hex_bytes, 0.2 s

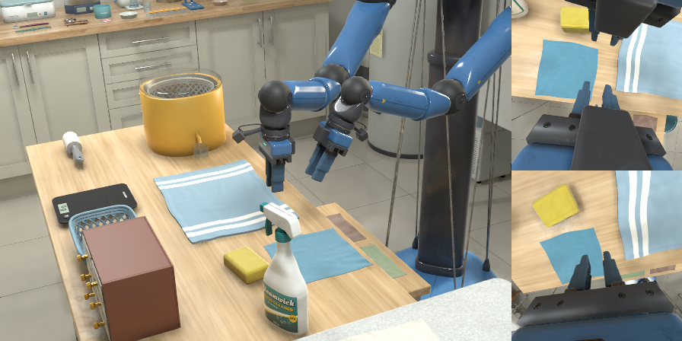R 10 744 1505, -4 100 -1, -33 0 95, 26. L 111 739 1545, -47 86 -18, -36 0 93, 26. Camera 910, -2 42 91, 100 5 0

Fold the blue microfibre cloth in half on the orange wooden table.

7F77FF8F6800800800BA177E7FF8CE800800800B95
